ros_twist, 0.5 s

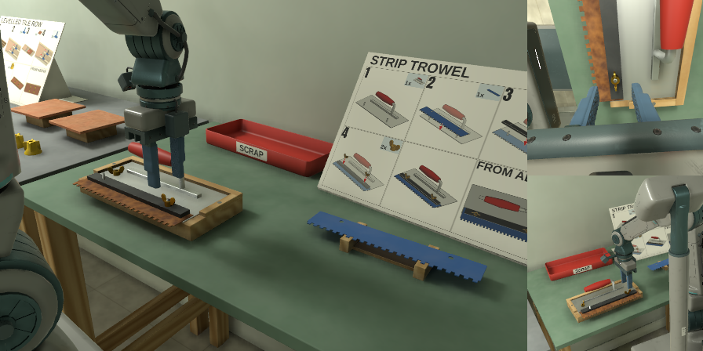R 376 132 98, 0 1 -100, 100 9 0, 42. Base. Camera -32 -436 396, 69 60 -40, 66 -75 1

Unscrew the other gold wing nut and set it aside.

twist: {linear: {x: -0.001, y: 0.000, z: -0.060}, angular: {x: 0.00, y: 0.00, z: 0.00}}
gripper: {position: 0.042}
cmd_vel: {linear: {x: 0.000, y: 0.000}, angular: {z: 0.000}}
